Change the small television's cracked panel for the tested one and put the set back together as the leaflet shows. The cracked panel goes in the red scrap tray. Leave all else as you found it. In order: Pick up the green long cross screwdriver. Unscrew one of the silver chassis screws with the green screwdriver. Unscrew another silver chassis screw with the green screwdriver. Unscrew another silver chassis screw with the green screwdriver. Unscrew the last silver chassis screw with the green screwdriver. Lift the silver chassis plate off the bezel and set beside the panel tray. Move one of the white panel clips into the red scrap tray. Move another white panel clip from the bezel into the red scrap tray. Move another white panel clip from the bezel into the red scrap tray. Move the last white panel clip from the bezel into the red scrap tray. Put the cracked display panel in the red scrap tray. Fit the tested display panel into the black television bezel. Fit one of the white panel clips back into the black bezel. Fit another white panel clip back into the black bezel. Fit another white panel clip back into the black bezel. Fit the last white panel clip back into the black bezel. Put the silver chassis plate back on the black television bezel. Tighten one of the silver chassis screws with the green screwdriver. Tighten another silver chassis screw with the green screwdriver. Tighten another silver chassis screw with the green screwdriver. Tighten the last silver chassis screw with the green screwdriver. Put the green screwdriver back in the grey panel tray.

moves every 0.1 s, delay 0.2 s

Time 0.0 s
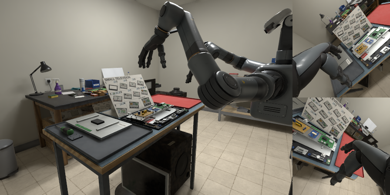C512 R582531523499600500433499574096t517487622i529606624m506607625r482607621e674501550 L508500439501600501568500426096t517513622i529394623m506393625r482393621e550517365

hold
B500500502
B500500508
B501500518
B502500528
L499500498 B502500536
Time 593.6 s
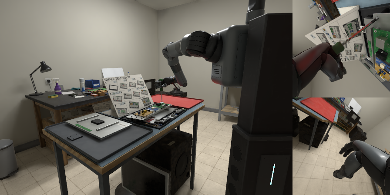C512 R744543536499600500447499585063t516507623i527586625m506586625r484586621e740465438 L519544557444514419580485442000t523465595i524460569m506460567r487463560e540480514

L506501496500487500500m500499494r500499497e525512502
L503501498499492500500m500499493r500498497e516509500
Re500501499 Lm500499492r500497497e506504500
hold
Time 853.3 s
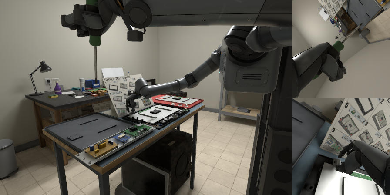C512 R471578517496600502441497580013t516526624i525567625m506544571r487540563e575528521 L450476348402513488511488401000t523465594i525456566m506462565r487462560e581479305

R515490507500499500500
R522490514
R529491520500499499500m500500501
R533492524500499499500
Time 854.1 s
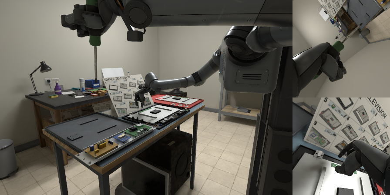C512 R488571528497600502439496579018t517523623i526570625m506544575r487540566e592526534 L450476348402513488510488401000t523465594i525456566m506462565r487462560e581479305

R539502533
R537503533
R538503533
R540502533
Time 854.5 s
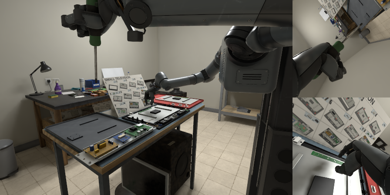C512 R506571542497600502439496579018t517523623i526570625m506544575r487540566e611520542 L450476348402513488510488401000t523465594i525456566m506462565r487462560e581479305

R542501535e541468507
R543501536e538462506
R542499535
R539498533
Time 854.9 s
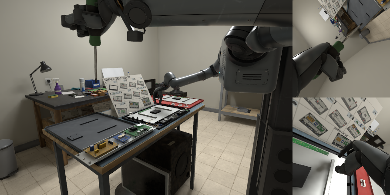C512 R523572557497600502439497579018t517523623i526570625m506544575r487540566e629510546 L450476348402513488510488401000t523465594i525456566m506462565r487462560e581479305

R536498532
R534500530
R530504526
R525508523
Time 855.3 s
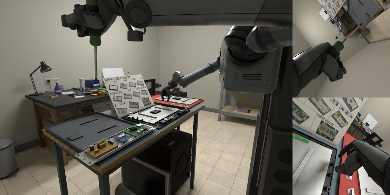C512 R540571572497600502439497579018t517523623i526570625m506544575r487540566e642493546 L450476349402513488510488401000t523465594i525456566m506462565r487462560e581479305

R522510520e507492498
R520511518e506495497
R515511513
R510510509
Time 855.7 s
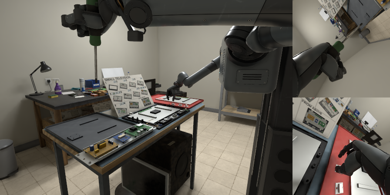C512 R552574582497600502439497579018t517523623i526570625m506544575r487540566e647486545 L450476348402513488511488401000t523465594i525456566m506462565r487462560e581479305

R505511505
R500510502
R500510500
R500509500
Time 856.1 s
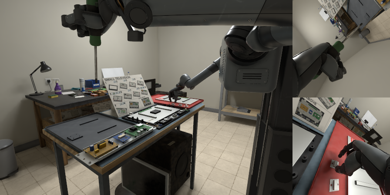C512 R557579586497600502439497579018t517523623i526570625m506544575r487540566e649488544 L450476348402513488511488401000t523465594i525456566m506462565r487462560e581479305

R501508499
R500505499
R500503499
R500502500
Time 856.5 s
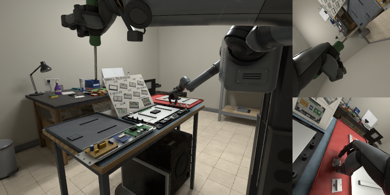C512 R556583586497600502439497579018t517523623i526570625m506544575r487540566e649492543 L450476348402513488511488401000t523465594i525456566m506462565r487462560e581479305

hold
hold
Rt500505500i500495500
hold
Ri500495500
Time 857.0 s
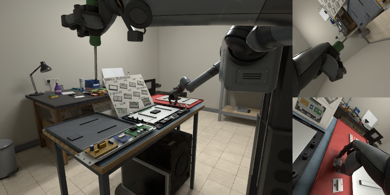C512 R556584586497600502439497579018t517523623i526570625m506544575r487540566e649493543 L450476348402513488511488401000t523464594i525456566m506462565r487462560e581479305

Rt500506500i499494500
Ri499495500
Rt500506500i499494500
Rt501504499i500497499
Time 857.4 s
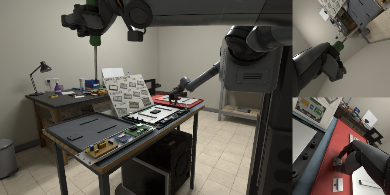C512 R557584586497600502439497579013t517525624i525564625m506544575r487540566e649493543 L450476348402513488511488401000t523464594i525456566m506462565r487462560e581479305

Rt501508498i500494498m500500499r500500499
Rt501512497i499491496m500500497r500500497
hold
Ri499491497m500500497r500500497
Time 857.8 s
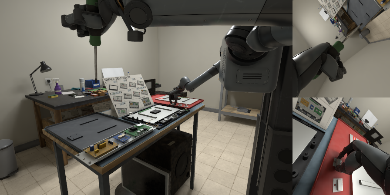C512 R556583586497600502439497579011t517525624i525561625m506544575r487540566e649493543 L450476348402513488511488401000t523464594i525456566m506462565r487462560e581479305

Rm500500497r500500497
Rm500500497
Rm500500497r500500497
hold
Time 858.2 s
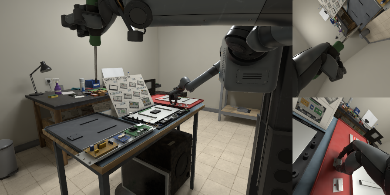C512 R556584586497600502439497579010t516526624i525560625m506544571r487540562e649493543 L450476348402513488511488401000t523464594i525456566m506462565r487462560e581479305

Rm500500497r500501497
hold
R500500501
R500499500m500500497r500501498
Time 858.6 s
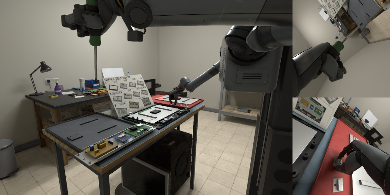C512 R556584586497600502439497579010t516526624i525560625m506544567r487541559e649493543 L450476348402513488511488401000t523464594i525456566m506462565r487462560e581479305

R500496500
R500493500
R499492500
R499492500t503511497m500501499r500501500
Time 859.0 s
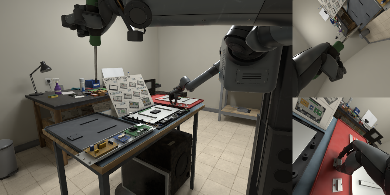C512 R556583586497600502439497579010t515526624i525561625m506544564r487542557e649492543 L450476349402513488511488401000t523464594i525456566m506462565r487462560e581479305

R498492499
R495490498
R490488497
R486487495
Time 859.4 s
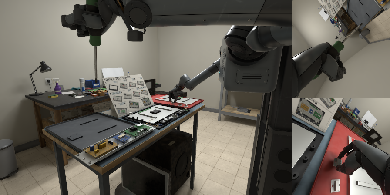C512 R556579586497600502439497579010t516527623i525561625m506545563r486543556e649489544 L450476349402513488511488401000t523464594i525456566m506462565r487462560e581479305

R482487492e490495505
R478489491
R473492490
R469497487
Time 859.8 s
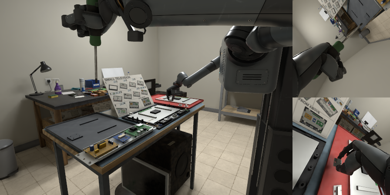C512 R549574583497600502439497579010t516527623i525561625m506545563r486543556e646487545 L450476348402513488511488401000t523464594i525456566m506462565r487462560e581479305

R466500486500501500500
R465500487
R466500487499500500500
R467499488499501500500
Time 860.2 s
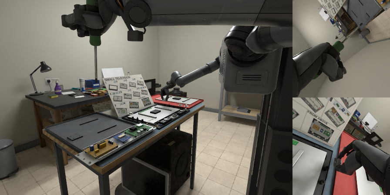C512 R535572578497600502440497580010t516527623i525561625m506545563r486543556e639496547 L450475349402513488511488401000t523464594i525456566m506462565r487462560e581479305

R470500490t504511498i499490497
R474503491
R478506492
R482507493
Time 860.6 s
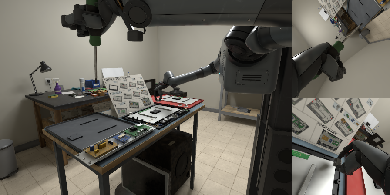C512 R521572573498600501441498580010t516527623i525561625m506545563r486543556e628507547 L450476348402513488511488401000t523464594i525456566m506462565r487462560e581479305

R486506495
R491506497e490504498
R495506499
R498505500
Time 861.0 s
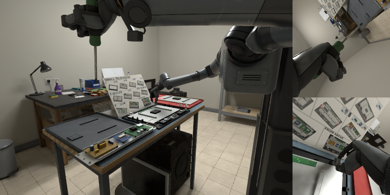C512 R513575570497600501441498580010t517527624i525562625m506545563r486543556e620513546 L450476348402513488511488401000t523464594i525456566m506462565r487462560e581479305

R499505500
hold
R500501501t501510498
R500501500
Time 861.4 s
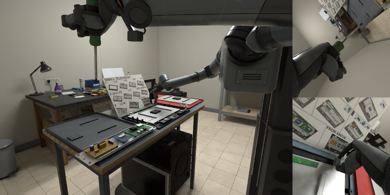C512 R513578570497600501441498580010t517527624i525562625m506545563r486543556e618514545 L450476348402513488511488401000t523464594i525456566m506462565r487462560e581479305

hold
R500500500
hold
hold
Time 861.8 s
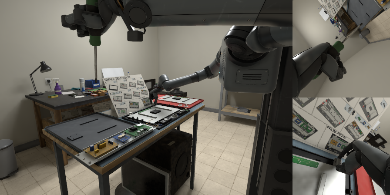C512 R512578570497600501441498580010t516527624i525561625m506545563r486543556e618515545 L450476348402513488511488401000t523465594i525456566m506462565r487462560e581479305

R501501500500499501500
R501502500501499502500
R500502501501499502500
hold
R500502501
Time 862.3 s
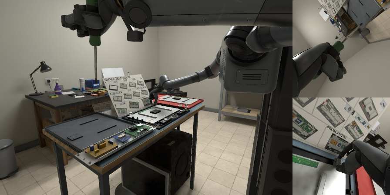C512 R512578570495600502440496580010t516527624i525561625m506545563r486543556e619515545 L450476348402513488511488401000t523465594i525456566m506462565r487462560e581479305

hold
R500502500
hold
R501502500
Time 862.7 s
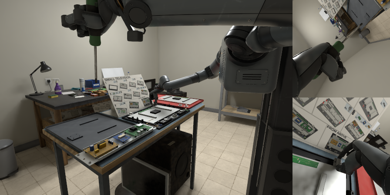C512 R512579571495600502439496579010t516527624i525561625m506545563r486543556e619515545 L450476348402513488511488401000t523465594i525456566m506462565r487462560e581479305

R501502500
R500502500
R500502500
hold
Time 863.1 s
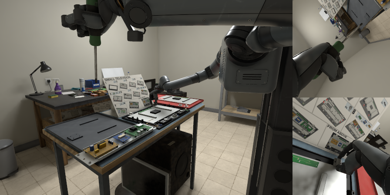C512 R512580570495600502439496579010t516527624i525561625m506545563r486543556e619515545 L450476348402513488511488401000t523465594i525456566m506462565r487462560e581479305

hold
hold
R500500500
R500501500
R500502500
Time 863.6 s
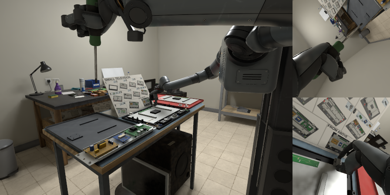C512 R512580570495600502439496579010t516527624i525561625m506545563r486543556e619516544 L450476348402513488511488401000t523465594i525456566m506462565r487462560e581479305

R500503500
hold
R500502501
R501503501
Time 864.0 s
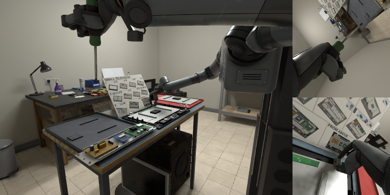C512 R512581570495600502439496579010t516527624i525561625m506545563r486543556e619516544 L450476348402513488511488401000t523465594i525456566m506462565r487462560e581479305

R501504500
R500505501
Rt503511498
hold
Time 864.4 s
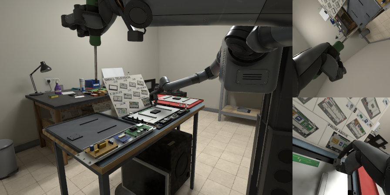C512 R512581570495600502439495579010t516526624i525561625m506545563r486543556e619516544 L450476348402513488511488401000t523465594i525456566m506462565r487462560e581479305

hold
R500506501
R500507501
hold
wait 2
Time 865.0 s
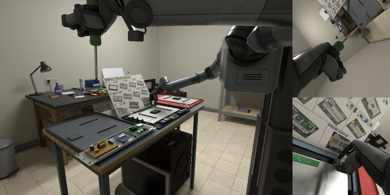C512 R512581570495600501439496579010t516526624i525561625m506545563r486543556e618516544 L450475348402513488511488401000t523464594i525456566m506462565r487462560e581479305

R500506501t504509498i499492497
Rt504507499i500493498m500500501r500500501
R500504501t503506499i499494498m500500502r500499502
R500503500t503506499i500495498m500499504r500499503
R500502500t502505500i499496499m500499504r500499503
Rm500499504r500499503
R501501500t502504499i500496499m500500503
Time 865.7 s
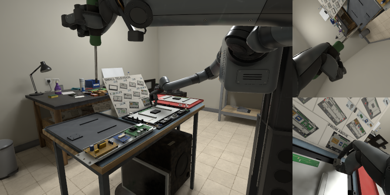C512 R512581570495600501439496579010t516526624i525561625m506545565r487542558e618516544 L450476348402513488511488401000t523465594i525456566m506462565r487462560e581479305

R501500500r500499502
R500499500m500500502
R500498500r500500502
R500497501t501504500
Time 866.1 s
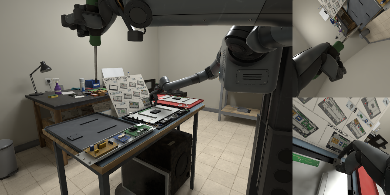C512 R512581570495600501439496579010t517526624i525562625m506544569r487541561e619516544 L450476348402513488511488401000t523465594i525456566m506462565r487462560e581479305

Ri500496499m500500501r500500501
R500496500
R500496500i500497499
hold
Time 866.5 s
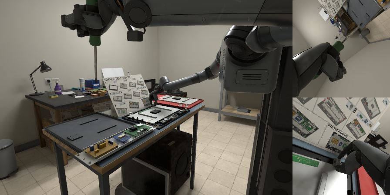C512 R512581570495600502439496579011t517525624i525561625m506544571r487541563e619516544 L450476348402513488511488401000t523465594i525456566m506462565r487462560e581479305

hold
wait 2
Rt501502500i500499500
Rt500499500i500501500
R500499499
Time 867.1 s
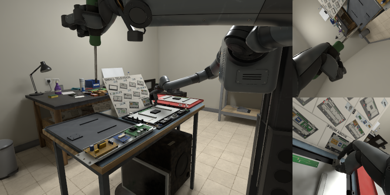C512 R512580570495600502439496579011t517525624i525561625m506544571r487541563e619516544 L450476348402513488511488401000t523465594i525456566m506462565r487462560e581479305

Rt500498500i500502500
R500500500t500498500i500502500
Rt500496500i501506500m500500501r500500501
Rt500498500i501507500m500500502r500500502
Rt500500499m500500503r500500503
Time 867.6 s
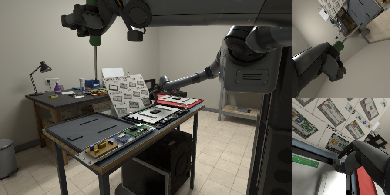C512 R512579570495600502440496580014t517523624i525563625m506544571r487541563e619516544 L450476348402513488511488401000t523465594i525456566m506462565r487462560e581479305

hold
Rm500500502
hold
R501499500
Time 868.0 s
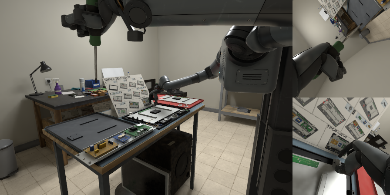C512 R512579570495600502439496579018t517522623i526570625m506544574r487541566e619516544 L450476348402513488511488401000t523465594i525456566m506462565r487462560e581479305

R501497500
R501495499
R503493498r500499501
R505491498
R510490500500499500500
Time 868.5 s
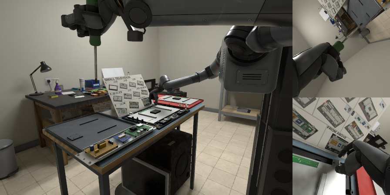C512 R513578570495600502439496579018t517523623i526570625m506544575r487541566e619515545 L450476348402513488511488401000t523465594i525456566m506462565r487462560e581479305

R517491502500498500500
R525492504500497500500
R531493505500497500500e528473504
R535494505500496500500e530467503
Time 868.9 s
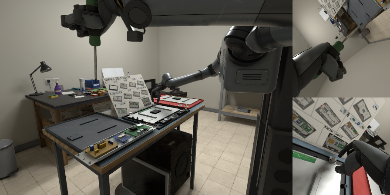C512 R518574570495600502438495578018t517523623i526570625m506544575r487540567e624511546 L450476348402513488511488401000t523465594i525456566m506462565r487462560e581479305

R538496506500495500500e530464501
R540499506500495499500
R542500505500495498500
R542500505500495499500
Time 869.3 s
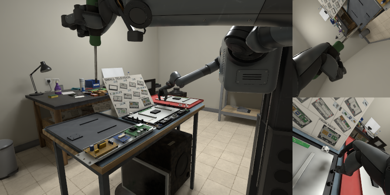C512 R534572573495600502433495574018t517523623i526570625m506544575r487540567e637498547 L450476349402513488510488401000t523465594i525456566m506462565r487462560e581479305

R541501505500494499500e521467491 Le500500500
R540503506500494498500e526486487 Le500501500
R540505508500495498500e528496485
R537506509500496499500e525497486
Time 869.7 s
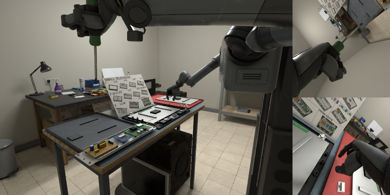C512 R552572575496600502427496568018t517523623i526570625m506544575r487540567e648481544 L450475348402513488511488401000t523465594i525456566m506462565r487462560e581479305

R530507507
R522510505
R516512503500500499500
R510513502
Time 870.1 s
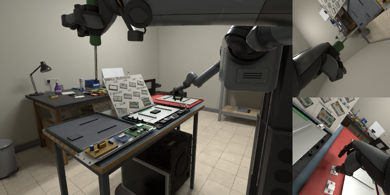C512 R566574578497600502424496564018t517523623i526570625m506544575r487540567e658480538 L450476348402513488511488401000t523465594i525456566m506462565r487462560e581479306

R505513501
R502511501
R501510500
R501509500
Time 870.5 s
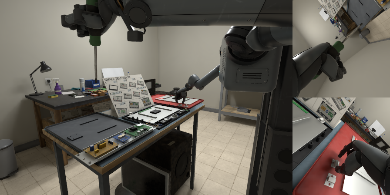C512 R570580579498600502423497564018t517523623i526570625m506544575r487540567e661483537 L450476348402513488511488401000t523465594i525456566m506462565r487462560e581479306

R500507499
R500505499
R500503500
hold
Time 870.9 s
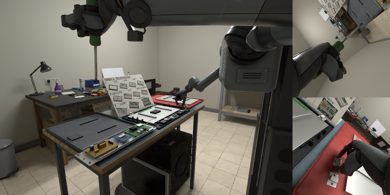C512 R570583578498600502423497564018t517523623i526570625m506544575r487540567e661487537 L450476348402513488511488401000t523465594i525456566m506462565r487462560e581479306

Rt500501500
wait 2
Rt500504500i499495500
Ri499494500
Rt500505500
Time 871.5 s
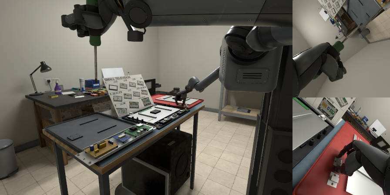C512 R570584579498600502423497564018t517522623i526570625m506544575r487540567e661488537 L450476348402513488511488401000t523465594i525456566m506462565r487462560e581479306

Rt500505500i499494500
Rt500505500i499494500
Rt500506500i499494500
Rt501502499i500497499
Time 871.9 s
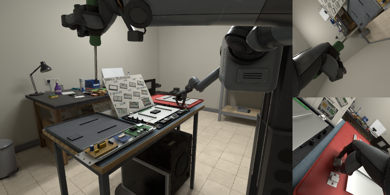C512 R570583578498600502423497564013t516524624i525563625m506544575r487540567e661487537 L450476348402513488511488401000t523465594i525456566m506462565r487462560e581479306

Rt501507498i500495498m500500499r500500499
Rt501511498i499492497m500500497r500500497
Rt501513497i499491497
Rt501512498m500500497r500500497
Rm500500497r500500497
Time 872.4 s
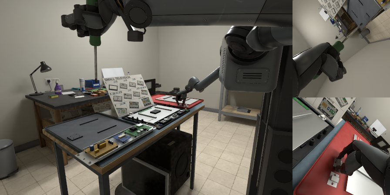C512 R570584578498600502423497564012t516524624i525560625m506544574r487540566e661487537 L450476348402513488511488401000t523465594i525456566m506462565r487462560e581479306

Rm500500497r500500497
Rm500500497r500500497
hold
Rm500500497r500500497
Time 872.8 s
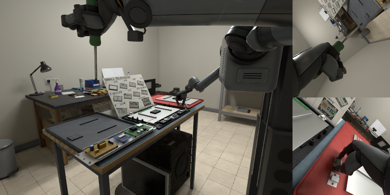C512 R570584578498600502423497564011t516525624i525559625m506544570r487540562e661487537 L450476348402513488511488401000t523465594i525456566m506462565r487462560e581479306

hold
hold
R500499501m500500497r500501498
R501497502
R500494501
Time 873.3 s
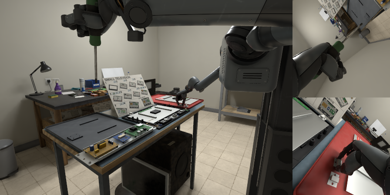C512 R570584578498600502423497564011t516525624i525559625m506544566r487540559e661487537 L450476348402513488511488401000t523465594i525456566m506462565r487462560e581479306

R499493500t503511498i499491497m500501499r500502499
R499492499
R500491498
R500490495
